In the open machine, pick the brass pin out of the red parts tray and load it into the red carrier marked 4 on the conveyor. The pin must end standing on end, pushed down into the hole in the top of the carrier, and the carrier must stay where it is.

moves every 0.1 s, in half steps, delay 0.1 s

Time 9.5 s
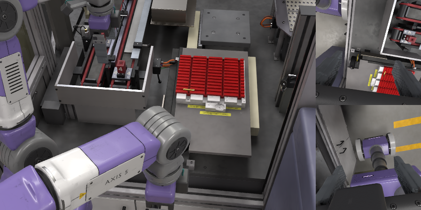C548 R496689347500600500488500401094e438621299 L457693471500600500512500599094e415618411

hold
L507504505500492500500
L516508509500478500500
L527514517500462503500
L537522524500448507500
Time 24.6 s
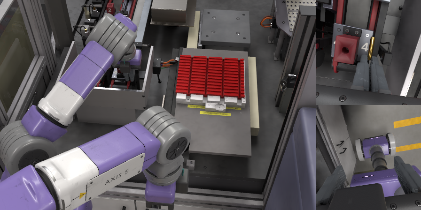C548 R496689347500600500488500401094e438621299 L466761512502599516599500488007e466660442

L500482497
L499466494
L501454491500502500500
L506448492499514502500
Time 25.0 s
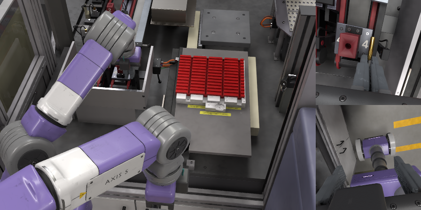C548 R496689347500600500488500401094e438621299 L466756512502599516599500488007e465657440

L511450491497528500500
L520456492497540500500
L530462492496548502500
L539468493496552502500
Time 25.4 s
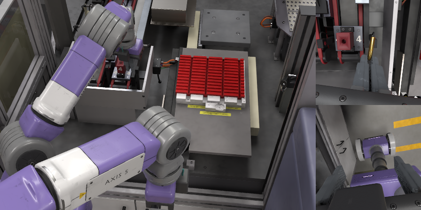C548 R496689347500600500488500401094e438621299 L469746510505599513594500466007e462650437

L547476492496554502500
L556482493496554502500
L563490493496554502500
L566498493496552502500
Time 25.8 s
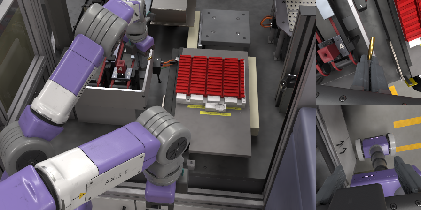C548 R496689347500600500488500401094e438621299 L480741508507599508573500432007e462649437

L572508492498552503500
L576518493498554503500
L581526493498554503500
L577534495499552502500
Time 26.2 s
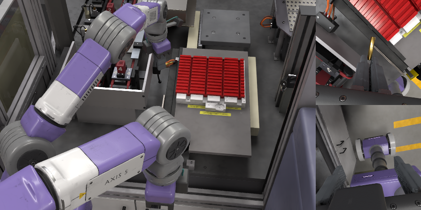C548 R496689347500600500488500401094e438621299 L496743506507600503541500409007e466656439

L574540496499552502500
L564546496500548503500
L552550495500542503500
L538546498500534503500
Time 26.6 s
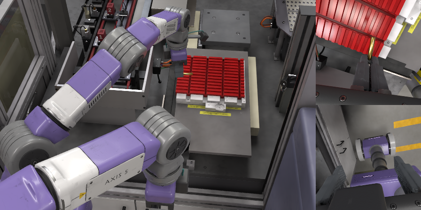C548 R496689347500600500488500401094e438621299 L511752505505600500505500400007e471670442

L527538500500528500500
L517530500500516500500
L511522498
L506512499
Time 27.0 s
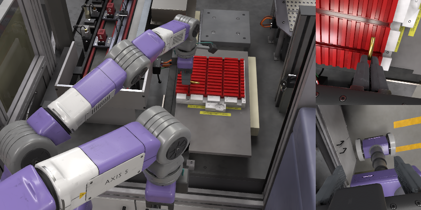C548 R496689347500600500488500401094e438621299 L516760504504600499488499401007e473682444

hold
hold
hold
L500502500
L500506500
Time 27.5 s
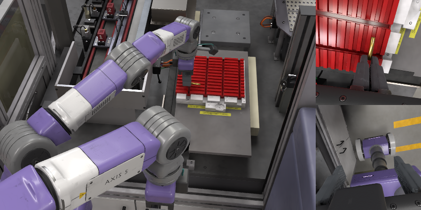C548 R496689347500600500488500401094e438621299 L516761504504600499488500401007e473684445

L501510498
L501510498
L498508499
L498508499
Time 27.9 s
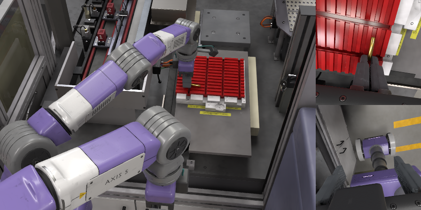C548 R496689347500600500488500401094e438621299 L516763504504600499488500401007e473685445

L500508500
L500506500
L498504499
L498504499
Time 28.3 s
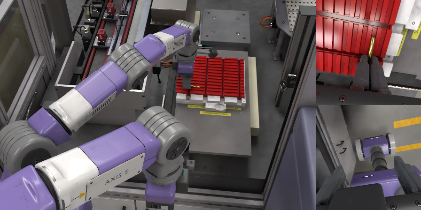C548 R496689347500600500488500401094e438621299 L516764504504600499488500401007e473685445

L498506499
L500500500
hold
L500498500
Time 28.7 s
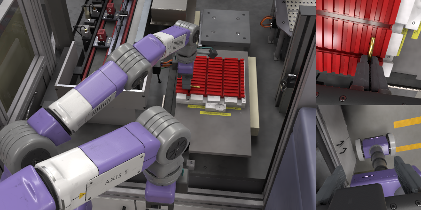C548 R496689347500600500488500401094e438621299 L516764504504600499488500401007e473685445

hold
hold
hold
L500500500500500500517
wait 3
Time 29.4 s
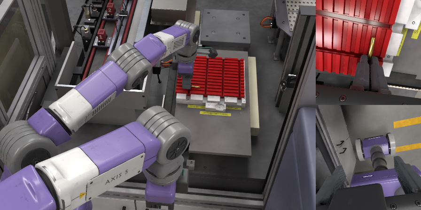C548 R496689347500600500488500401094e438621299 L516764504504600499488500401007e473685445

hold
hold
L502496501499500494500
L503490500499500484500
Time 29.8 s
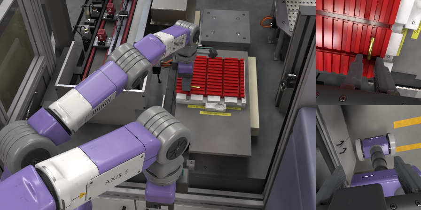C548 R496689347500600500488500401094e438621299 L516764504504600499488500401024e473685445

L506484499497500473500
L507484497497500466500
L504486501497500463500
L507488500496500460500
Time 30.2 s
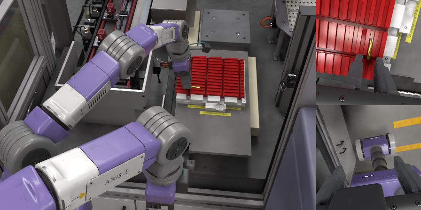C548 R496689347500600500488500401094e438621299 L517761504524597497488500401024e470675446

L507490500496500460500
L506492499495500462500
L506494499495500462500
L506496499495500462500
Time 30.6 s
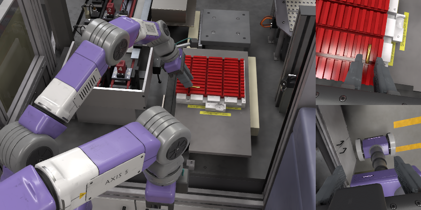C548 R496689347500600500488500401094e438621299 L519759503550586494488500401024e461669450

L504496501497500463500
L503496500497500466500
L503498500497500473500
L503500500498500479500
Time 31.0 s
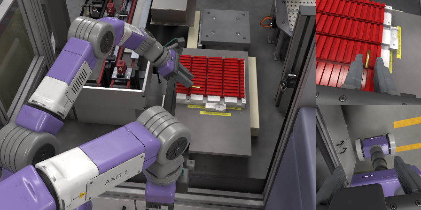C548 R496689347500600500488500401094e438621299 L520758503571570492488500401024e451670456

L503498500498500486500
L501500498499500494500
hold
L500500500
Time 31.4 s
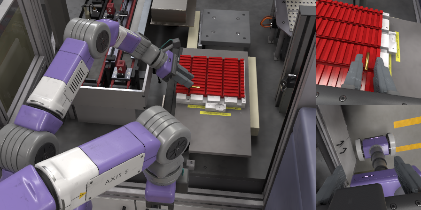C548 R496689347500600500488500401094e438621299 L520758503576564491488500401024e448672458

hold
L502504501500500500493
L503508500
L504510498
L504508501500500500504
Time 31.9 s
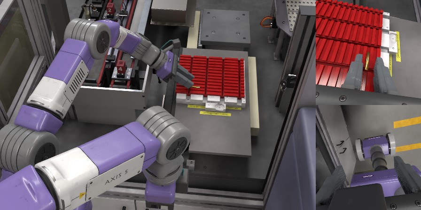C548 R496689347500600500488500401094e438621299 L520759503576564491488500401023e448673459

L503508500
L500508500
L500510500
L500510500
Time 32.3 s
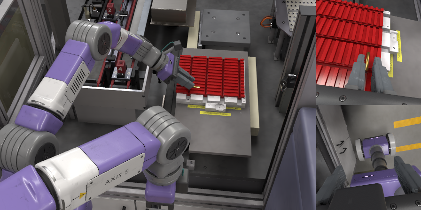C548 R496689347500600500488500401094e438621299 L521761503576564491488500401017e448674459

L500508500
L500504500
L500504500
L500504500
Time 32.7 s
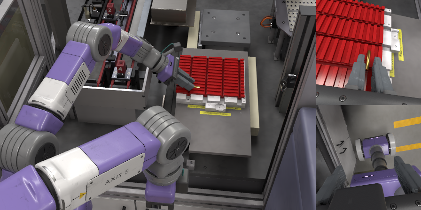C548 R496689347500600500488500401094e438621299 L521762503576564491488500401017e449676459

L500504500
L500506500
L500500500
hold
L502500501
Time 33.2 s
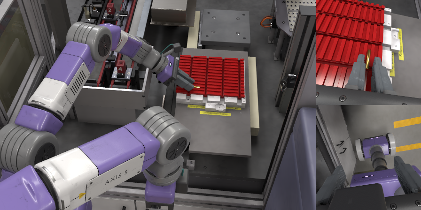C548 R496689347500600500488500401094e438621299 L521763503576564491488500401017e449676459

hold
hold
hold
hold
L500500500500500500483
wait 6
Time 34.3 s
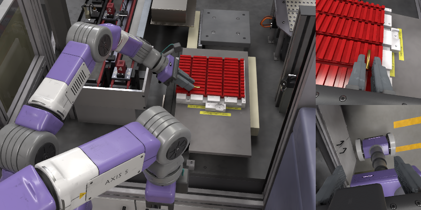C548 R496689347500600500488500401094e438621299 L521763503576564491488500401008e449676459

hold
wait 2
L500488500
L500474500
L494460501501504508500
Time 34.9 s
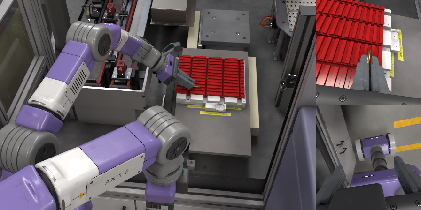C548 R496689347500600500488500401094e438621299 L521761503576564491488500401007e448675459

L484452501502506518500
L473444508503506527500
L461444510504508532500
L449446510506508533500
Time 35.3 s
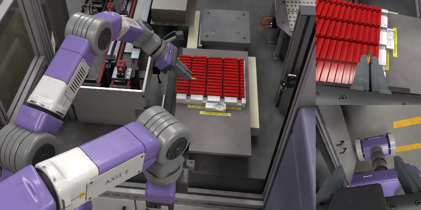C548 R496689347500600500488500401094e438621299 L517751504566575490485500401007e450666455

L440450512506508533500
L434456514506508533500
L430462516506510536500
L424468517506510536500
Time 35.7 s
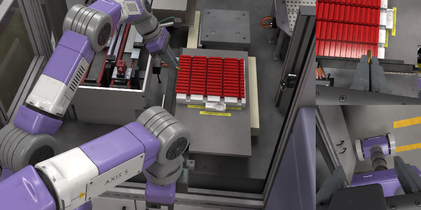C548 R496689347500600500488500401094e438621299 L503740507545589490479500402007e451658450

L419474521507510535500
L413482522509508533500
L411486523510508534500
L411492523510510534500
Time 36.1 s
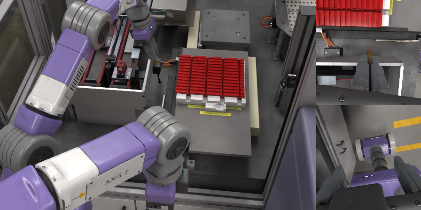C548 R496689347500600500488500401094e438621299 L486735512520598494472500404007e451654448

L414500525509510533500
L419508524508508530500
L428514522509506529500
L441514517508506523500
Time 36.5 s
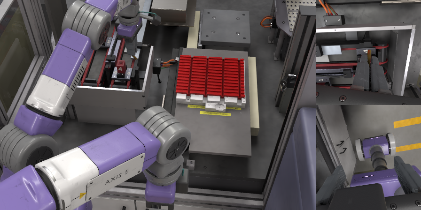C548 R496689347500600500488500401094e438621299 L468735517497600501466500406007e451654448

L453512511507506517500
L467510509505504513500
L477508505503502510500
L488504504
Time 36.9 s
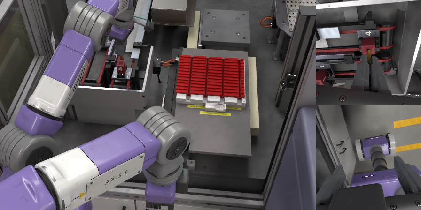C548 R496689347500600500488500401094e438621299 L459738520485599506463500407007e452654448

L496502502502500501500
hold
hold
hold
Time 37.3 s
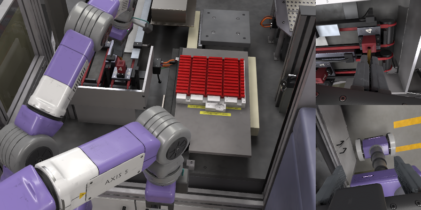C548 R496689347500600500488500401094e438621299 L458738520484598506463500407007e453655448

L500504500
L498508499
L497510500
L497510500
L497510500
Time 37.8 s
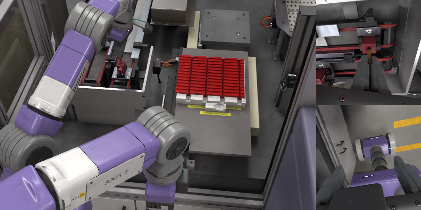C548 R496689347500600500488500401094e438621299 L457740520484598506463500407007e453655448

L497510500
L499508502
L500506500
L501504498
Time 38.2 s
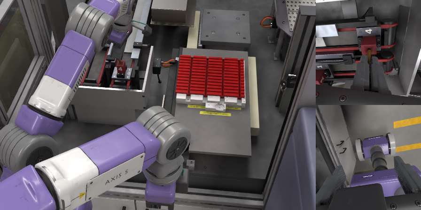C548 R496689347500600500488500401094e438621299 L457742520484598506463500407007e453656448

L501504498
L502504501
L500500500
hold
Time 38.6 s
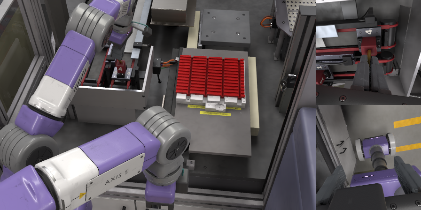C548 R496689347500600500488500401094e438621299 L457742520484598507463500407007e453656448

hold
hold
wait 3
L500500503
hold
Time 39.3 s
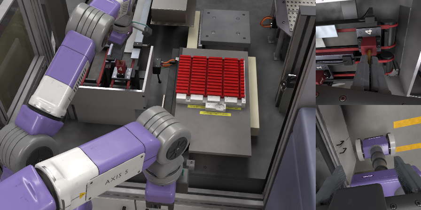C548 R496689347500600500488500401094e438621299 L457742520484598506463500407007e453656448

L498502503500500503500
L498502503502500504500
L499502502505500511500
L500502500508500520500
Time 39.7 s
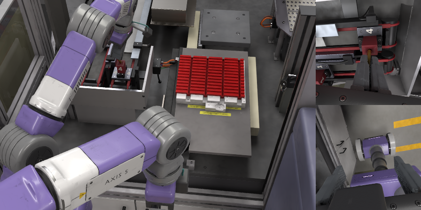C548 R496689347500600500488500401094e438621299 L457743521482598507463500407007e453657449

L504504498510500527500
L507504497513500534500
L507504497513500536500
L508504496513500536500
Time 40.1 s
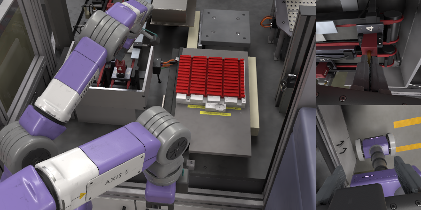C548 R496689347500600500488500401094e438621299 L458743520462591515463500407007e461660445

L508504496515500535500
L510504497513500534500
L507502497508500520500
L503502500503500507500
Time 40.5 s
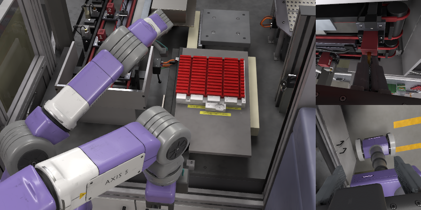C548 R496689347500600500488500401094e438621299 L460744519441577523463500407007e472668441

hold
hold
L501500498500500500506
L501504498
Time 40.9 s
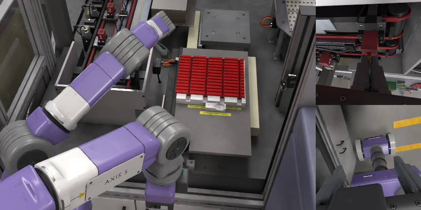C548 R496689347500600500488500401094e438621299 L460744519440577524463500407007e473670440

L500508500
L500512500
L499512502
L499510502
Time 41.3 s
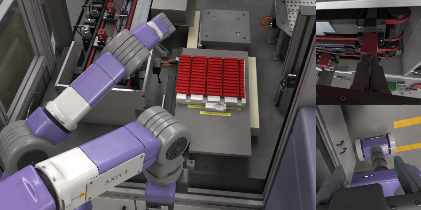C548 R496689347500600500488500401094e438621299 L460746519440577524463500407007e473671440

L500508500
L500506500
L500506500
hold
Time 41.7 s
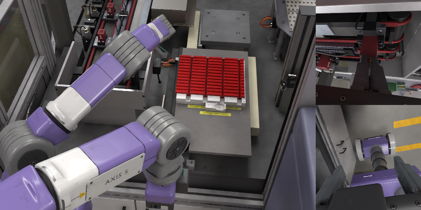C548 R496689347500600500488500401094e438621299 L459747519440577524463500407007e474672441

L500500500
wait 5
L500500500500500500514
L500500500500500500512
hold
hold
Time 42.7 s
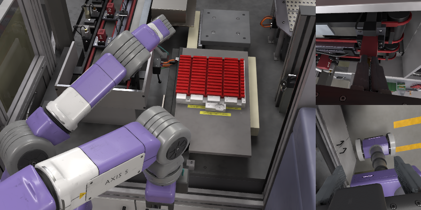C548 R496689347500600500488500401094e438621299 L459747519440577524463500407007e474672440

hold
hold
L499500502500500500537
L503488500
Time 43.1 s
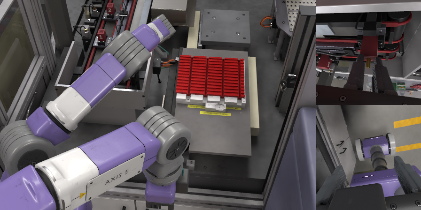C548 R496689347500600500488500401094e438621299 L460747519440577524463500407019e474672440

L508472496500500500540
L517452493500500500540
L524434490500500500540
L531418490500500500535
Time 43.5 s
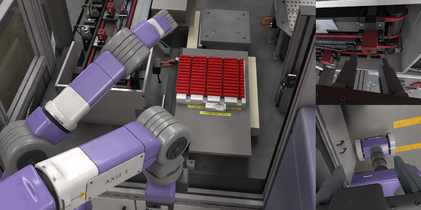C548 R496689347500600500488500401094e438621299 L462740518440577524463500407048e473669439

L536410487500500500530
L536416487
L535428485499500502526
L530448489
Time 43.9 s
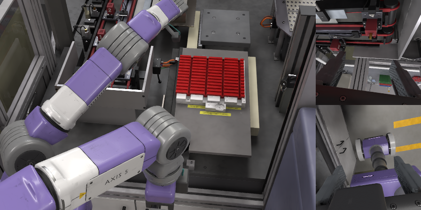C548 R496689347500600500488500401094e438621299 L469722516441577524463500407089e473662436

L520464492
L510482497
hold
L500500500
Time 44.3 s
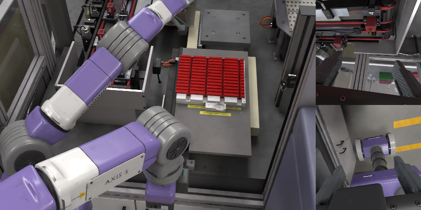C548 R496689347500600500488500401094e438621299 L473715514440577524463500407094e473661435

hold
hold
hold
hold
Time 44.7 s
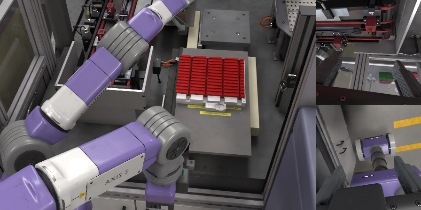C548 R496689347500600500488500401094e438621299 L473715514440577524463499407094e473661435

hold
hold
hold
hold
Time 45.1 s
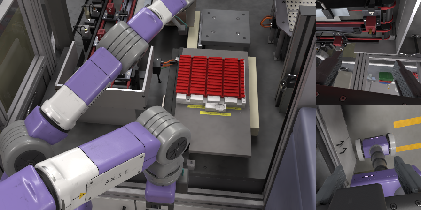C548 R496689347500600500488500401094e438621299 L473715514440577524463499407094e473661435

done
